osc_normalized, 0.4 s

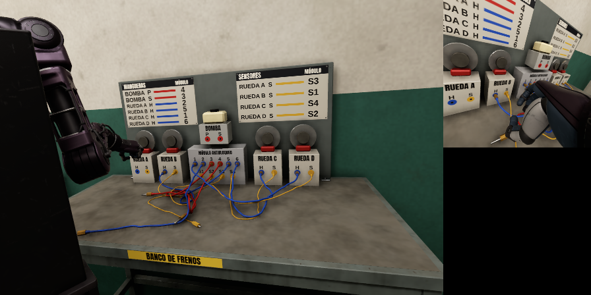R 262 -428 182, 44 -27 -86, -25 -95 17, 12, tips 14 22 90, 14 57 91, 5 37 62, -8 34 55, -18 33 50. Base. Camera -701 -34 423, 72 -66 -22, -68 -73 -7

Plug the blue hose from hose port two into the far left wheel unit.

[-0.042, 0.118, -0.079, 0.007, 0.006, 0.151, 0.67, 0.000, 0.000, 0.000, 0.000, 0.010, 0.001, 0.000, 0.000, 0.000, 0.000, 0.000, 0.000, 0.000, 0.000, 0.000, 0.000, 0.000, 0.000]
